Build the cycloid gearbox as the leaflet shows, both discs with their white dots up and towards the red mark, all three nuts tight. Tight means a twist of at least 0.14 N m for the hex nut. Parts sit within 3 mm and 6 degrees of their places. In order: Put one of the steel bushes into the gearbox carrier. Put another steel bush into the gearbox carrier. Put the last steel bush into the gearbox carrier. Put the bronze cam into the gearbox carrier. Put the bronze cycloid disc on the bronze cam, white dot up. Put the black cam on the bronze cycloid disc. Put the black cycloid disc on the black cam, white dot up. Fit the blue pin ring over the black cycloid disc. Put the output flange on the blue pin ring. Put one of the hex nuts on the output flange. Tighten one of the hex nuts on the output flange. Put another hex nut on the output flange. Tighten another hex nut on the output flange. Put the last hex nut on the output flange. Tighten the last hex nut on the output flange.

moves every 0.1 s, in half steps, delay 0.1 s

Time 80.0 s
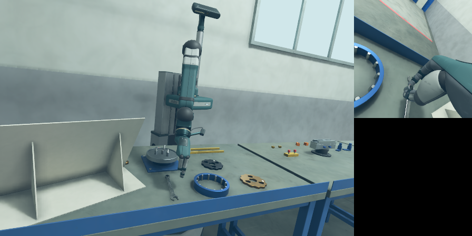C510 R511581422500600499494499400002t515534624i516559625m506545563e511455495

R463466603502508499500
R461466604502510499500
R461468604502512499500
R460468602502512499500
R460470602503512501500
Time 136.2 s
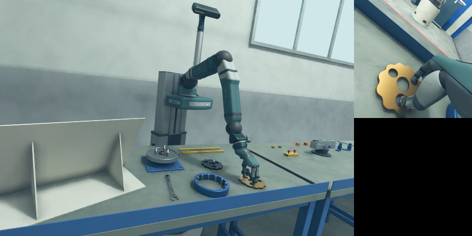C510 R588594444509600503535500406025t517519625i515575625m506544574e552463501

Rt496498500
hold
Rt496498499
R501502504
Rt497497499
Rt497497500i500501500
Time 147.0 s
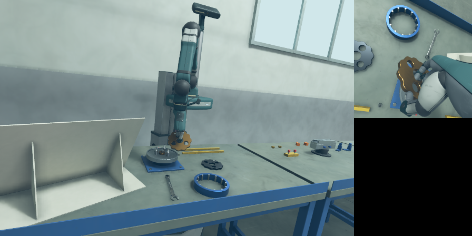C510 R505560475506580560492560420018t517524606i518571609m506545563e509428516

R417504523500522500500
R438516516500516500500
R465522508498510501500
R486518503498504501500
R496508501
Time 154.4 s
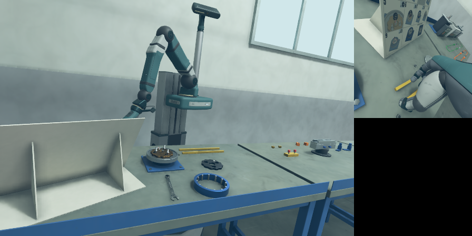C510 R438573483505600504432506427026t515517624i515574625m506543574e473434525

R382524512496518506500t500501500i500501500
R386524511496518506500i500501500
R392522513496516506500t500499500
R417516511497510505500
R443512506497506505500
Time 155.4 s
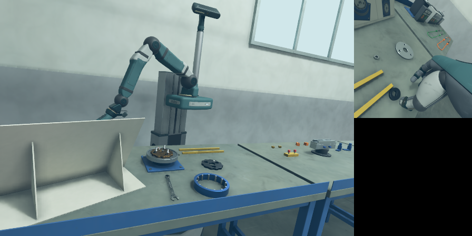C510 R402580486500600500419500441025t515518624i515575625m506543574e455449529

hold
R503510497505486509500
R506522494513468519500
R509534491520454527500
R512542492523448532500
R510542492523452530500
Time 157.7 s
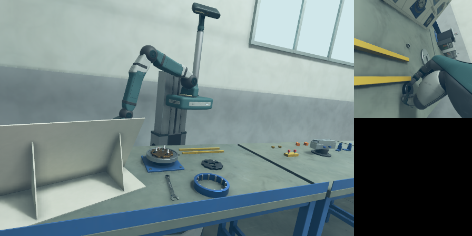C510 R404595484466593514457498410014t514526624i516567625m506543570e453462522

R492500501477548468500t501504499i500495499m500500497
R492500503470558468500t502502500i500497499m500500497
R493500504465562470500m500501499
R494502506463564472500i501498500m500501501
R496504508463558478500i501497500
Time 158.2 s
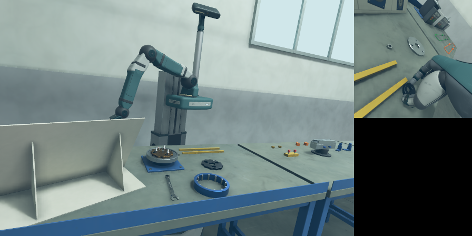C510 R403595484497600499421497439015t514525624i515568625m507543566e451461525

R498502507468546485500
R499502504480526492500i500496499m500500501
Ri500497500
Rt501502500i500498500m500500502
Rt501501500m500500502
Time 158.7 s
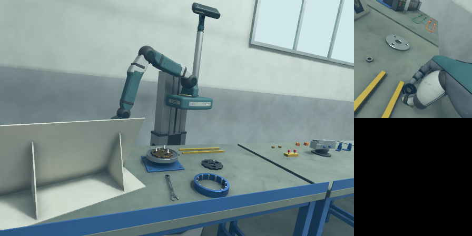C510 R403595484506597476405498470015t515525624i515568625m507544567e450462526

Rt500501500i500499500
Rt500501500m500500499
Rt500499500i500501500
Rt500497500i500503500
Rt500494500i500505500
Rt500491500i500506500m500500502
Rt500491500m500500504
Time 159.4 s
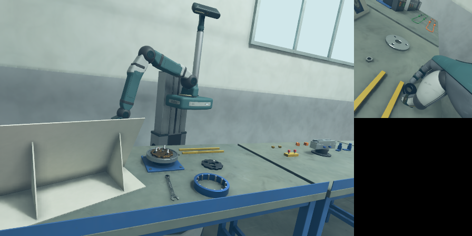C510 R403595484506597476405498469019t515524624i515572626m507544568e450462526

Rt500492500m500500505
hold
Ri500500499m500500502
hold
R500500500m500500501
Rt500499500
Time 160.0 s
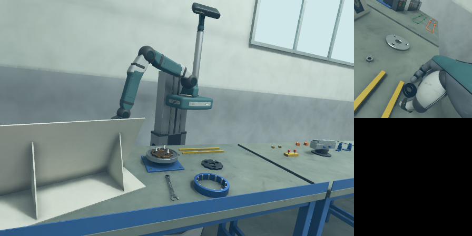C510 R403595484506597476405498469030t515515624i515576625m507544574e450462526

Rt500500501
R500498500503498501500
R501498497513482506500t500501501
R501498496525462513500t500502500
R503498495534448520500t500503500
R504498492538440525500t499503499
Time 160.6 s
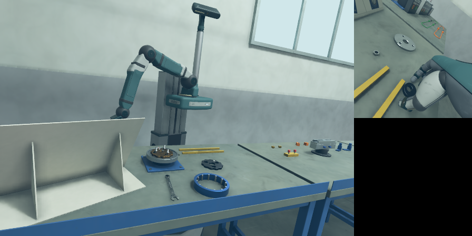C510 R403595484502599490413497451028t516516625i515576625m507544574e451461526

R508498493537436530500
R509500495532440534500
R508504497526448534500
R508506499518458530500
R506504500510476518500
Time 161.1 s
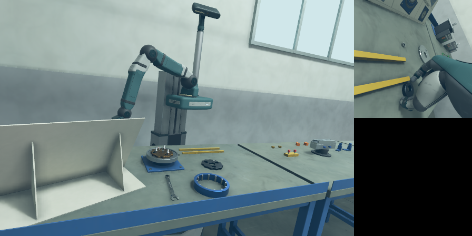C510 R404595484471595513451498413026t515519624i515576625m507544574e453461523

hold
Rt501499501
hold
Rt501503500i500496500
Rt501505500
hold
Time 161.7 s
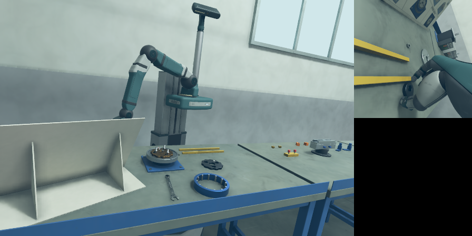C510 R404595484465593514458498409025t515519624i515575625m507544574e453462522

Rt501505500i500496500
R499502498
Rt501501500i500501500
Rt501506499i500497500m500500499
Rt501510498i501492499m500500497
Rt501511498i501491498
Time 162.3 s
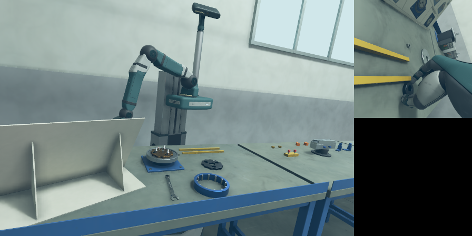C510 R404595484466593514458498409016t515525624i516569625m507544573e453462522

Rm500500497
R500502500497502499500t501507499m500500497
R497500499492516488500t501506499i500495499m500500497
R494500500485534475500i500494499m500500497
R492500501477548468500t502505499i500496499m500500497
R492500503470558466500t503503500i500497500m500500497
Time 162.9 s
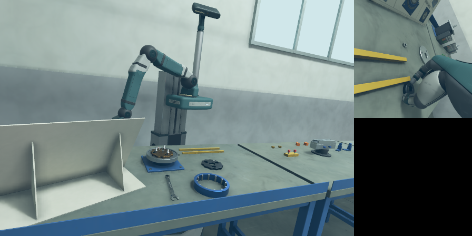C510 R404595484476596512446498416014t513527624i515568625m507544568e453461523

R493502504464564468500m500500499
R496502506463564472500
R496504508463556478500m500500501
R497504505468546485500t501502499m500500502
R499504504480526492500i500498500m500500503
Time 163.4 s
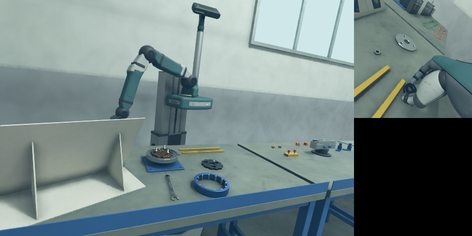C510 R403595484504599485409498458014t515527624i515569625m507544566e450462526

Rt500501500m500500503
Rm500500503
R500504500500500500500i500499499
R500504500t500501500m500500502
R500500500t500501500i500499500
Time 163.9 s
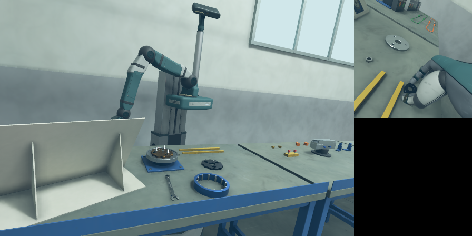C510 R403595484506597476405498470015t515527624i515569625m507544570e450462526

Rm499500502
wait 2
Rt499500500
Rt499500500i500499500
R501502502t500499500i500501500
Rt500497500i500503500
Rt500495500i500505500
Rt500491500i500505500
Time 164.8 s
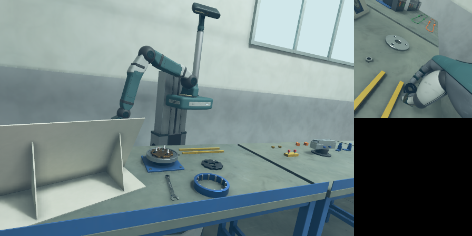C510 R403595484506597476405498470016t515526624i515571626m506544572e450462526

Rt500490500i500503500m500500501
Rt500491500
Rm500500501
Rt499496500m500500501
hold
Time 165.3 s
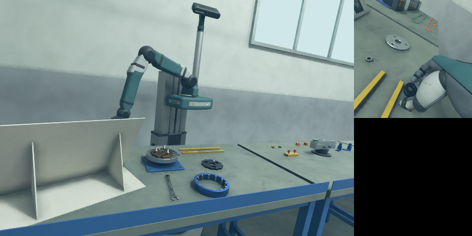C510 R403595484506597476405498470028t516516624i515576626m506544573e450462526

R500500500
Rt499499501i500499500
R499498498510486505500
R497498497525468511500t499501500
R499498496534452518500t499502500
R504498492537442523500
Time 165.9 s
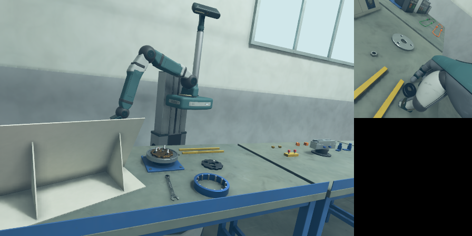C510 R402595485503599488411498454029t515515625i515576626m506544574e450462526

R506498494537438528500t500502500
R509500495532440532500
R508502497526446534500
R508506497521456531500
R506506498513474519500t501501500
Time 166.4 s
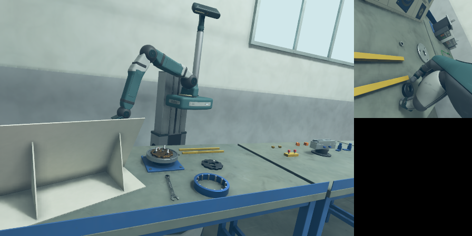C510 R403595484473596513449497414027t515517625i515576626m506544574e452461523

R503504501504490507500
hold
hold
Rt500504500i500495500
Rt500505500i500493500
Rt500505500
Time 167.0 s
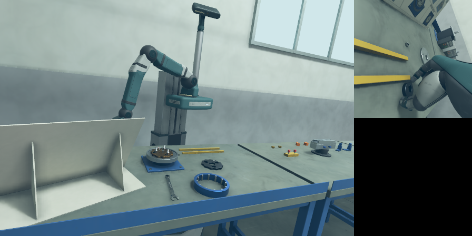C510 R403595484467593514456498410025t515519625i515574626m506544574e453462523

Rt501505500
Rt501505499i500494499
Rt502509499i501491498m500500497
R499502498499502498500t501503500i500500499m500500501
R497502499492514490500m500500501
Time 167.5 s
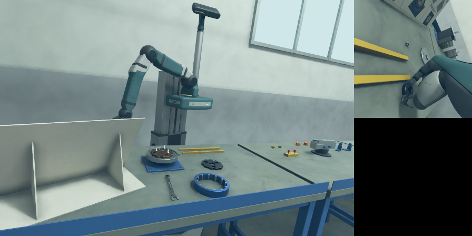C510 R403595485467593514456498410016t514524624i516566625m506544572e453462523

R496502499484530478500i499502500
R494502500477546470500t503503500i500502501
R494502502472556467500t503505499i500497499m500500499
R495504504467560469500t504507499i501494499m500500497
R493504504463562472500t503504499i500496499
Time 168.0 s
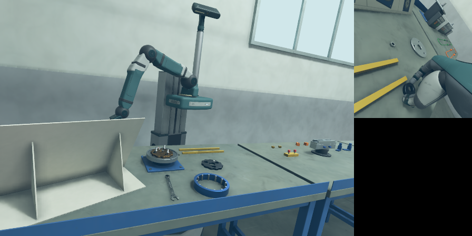C510 R403595484493600504426497432015t513526624i515569625m506544573e452461524

R496504506465558476500t502505499i500495499m500500497
R498504507466550482500m500500497
R499504504478530490500m500500497
R499504503491512497500
Rm500500498
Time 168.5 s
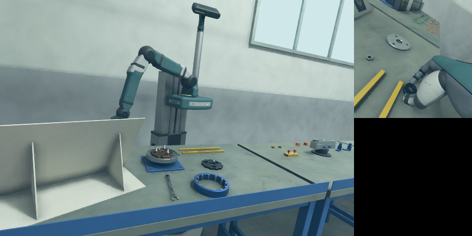C510 R402595484506597478405498467014t513527624i515569625m506544568e450462526

hold
R500500500500500500500
hold
hold
hold
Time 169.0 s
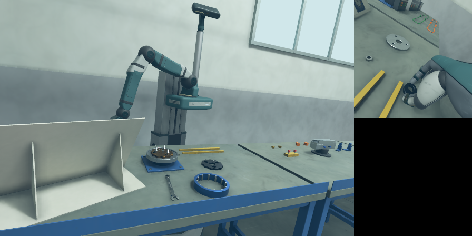C510 R402595484506597478405498468014t514527624i515569625m506544567e450462526

Rt500504499
Rt500502500i501498500
R500502500t500499500i500501500
Rt500498500i500502500
Rt500495500i500504500
Rt500492500i500505500m500500502
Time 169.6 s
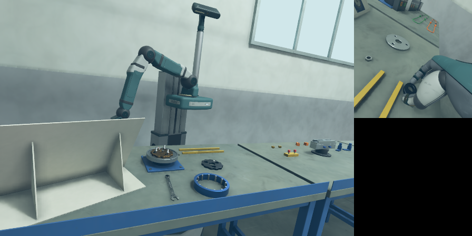C510 R402595484506597477405498468016t514526624i515570625m506544567e450462526

R501502502t501491500m500500505
Rt501492501i500502500m500500505
Rt501493501m500500504
Rm500500503
hold
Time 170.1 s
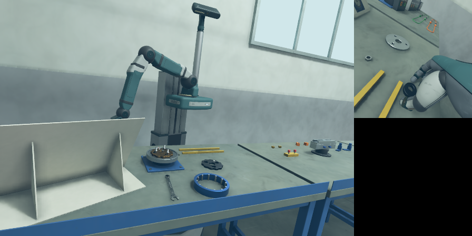C510 R402595485506597478405498468027t515517624i515575625m506543573e450462526

hold
R500500500t500498500
R499500498508488504500
R499500496523468511500t500499500
R500500494531454517500t499500500
R502502493532448521500t499501500
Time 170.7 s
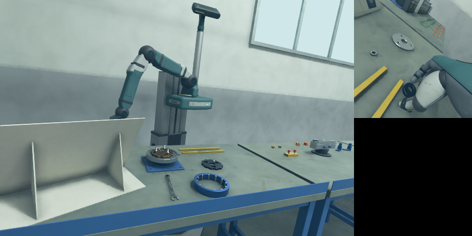C510 R402595484503599489412497453029t516515624i515575625m506543574e450462526

R505504496524460515500t499502500
R504504499511482507500t498502500
R500504500t497502500
hold
Ri500499500
Rt498505500i500495500
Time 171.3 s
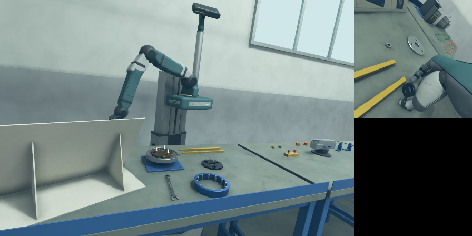C510 R402595484495600503425498434027t516517624i515575625m506543574e451461525

Rt499505500
Ri500495500
Rt500505500
hold
Rt500506500i500498500
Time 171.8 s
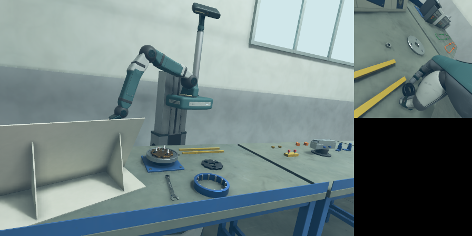C510 R402595484495600504425499434022t516520625i515570625m506543574e451461525

Rt500503499
Rt500508499i501493499m500500498
Rt500511498i501489498m500500497
Rt501511498i501490498m500500497
Rt501511498m500500497
Rt500509499i500494499m500500497
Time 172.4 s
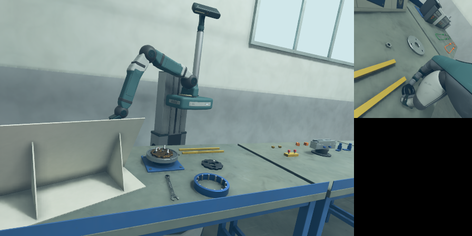C510 R402595484495600504425498434015t515523624i516565625m506543571e451461525

R498504501492510496500t500507499i500496499m500500497
R496504501486524490500t500505499i500498499m500500497
R495504504479534486500t501504499m500501498
R495504504474540485500t502503500i500499500m500501500
R497504503472540486500t502502500m500500502
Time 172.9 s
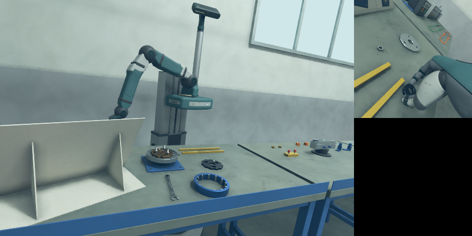C510 R402595484502600493414498449016t514524624i515566625m506544567e451462525

R497504505473536490500i500497500
R499506504481526494500i500498499m500500502
R501506502489514497500t502501500m500500502
R501506502493508498500m500500502
R501506502496506499500m500500502
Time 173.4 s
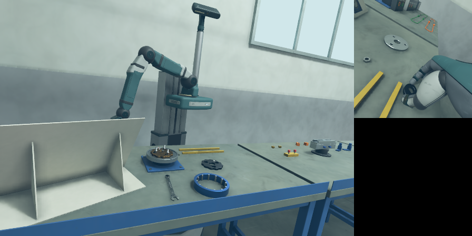C510 R402595484505597475405498470016t514524624i515567625m506544570e450463526

R501506502497504499500t503503500i501494499m500500501
R500506500t503504500i501493499m500500498
Ri501493499m500500497
R500506500498502501500t502504499i501495499m500500497
Rt501503499i500496499
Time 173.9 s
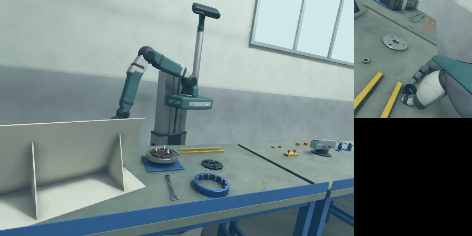C510 R402595485506596474404498472015t515525624i516566625m507544568e449463526

Rt502501500i500498500
Rt501505499i500493498m500500501
Rt502510498i501489497m500501499
Rt502511498i502488497m500501498
Rm500500497
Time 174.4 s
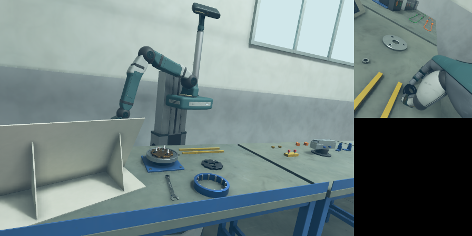C510 R402595485506596474404498472015t515525624i515565625m507544567e449463526

Rm500500497
hold
Rm500501498
R504492499
R510474499500500500500
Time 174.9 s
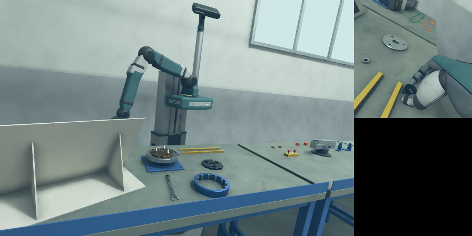C510 R402595485506596474404498472015t515525624i516565625m507545563e449463526

R534460495500496500500t501509499i501491498
R568452490498492501500t500505499i500495498
R594454486498488501500t500504499i500496499m500500502
R606460482499484498500t500506499i500495499
R611464480499482498500t501507499i501493499m500500501
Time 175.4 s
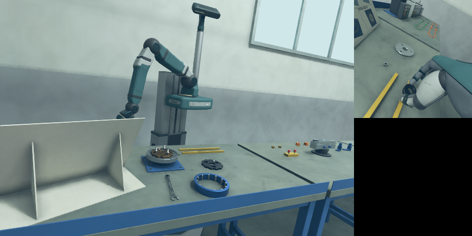C510 R418584483507596474406498465016t516524624i515566625m507545564e456451525

R613466479499482498500t501508499i501492498
R613466479499480498500t500509498i501490497m500500499
R615466479499478498500t500510498i501489497
R615468479499478498500t501511497i502489497
R615468479499476498500t501511497
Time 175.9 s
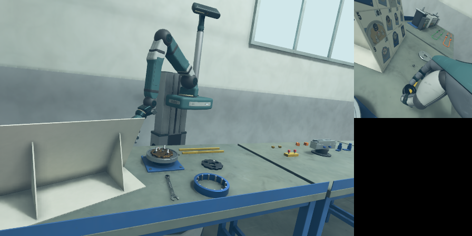C510 R448574478513596475415498448015t516524624i515565625m507545563e471440521

R617468478499474498500
R616472476499474498500t500511498
R616480476499474496500
R611494478499474498500
R587508484499478498500
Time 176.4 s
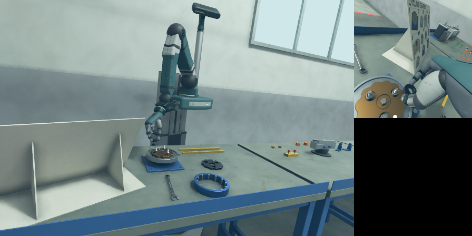C510 R478568474519596479429499429015t515525624i516565625m507545563e489431518

R555524488501488497500
R529522492499494498500
R511510496t501507498i501493498m500500499
Rt500504499i500496499m500500501
R502500499
